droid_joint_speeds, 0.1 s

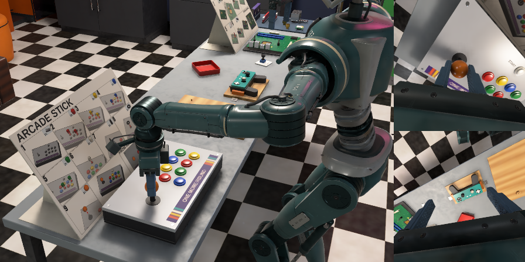R joints -23 134 45 118 131 -83 51, 353 -222 1147, 0 0 -100, 0 100 0, 110. L joints 70 108 -79 97 -85 81 30, 268 602 954, 0 0 -100, 64 -77 0, 33. Torso joints 404. Base. Camera -300 1214 1629, 49 -69 -53, -81 -58 1

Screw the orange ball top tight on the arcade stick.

[0.00, 0.00, 0.00, 0.00, 0.00, 0.00, 0.00, 0.00, -0.08, 0.00, 0.05, -0.01, 0.03, -0.02, -2.07, 0.99, 0.000, 0.000, 0.000, 0.00]
